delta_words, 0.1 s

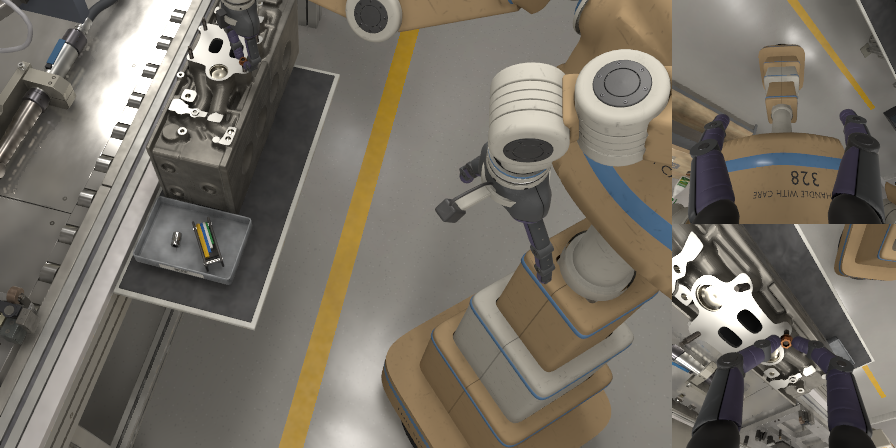R -152 993 868, -5 100 2, 56 4 -83, 12, tips 0 -12 146, 0 17 146. L 209 700 372, 16 98 9, -50 0 86, 126, tips 0 75 146, 0 -74 147. Camera 2117, 2 88 47, 100 -2 0

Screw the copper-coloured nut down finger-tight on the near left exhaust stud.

R right 0 close 12t500507497i500486496 L right 0
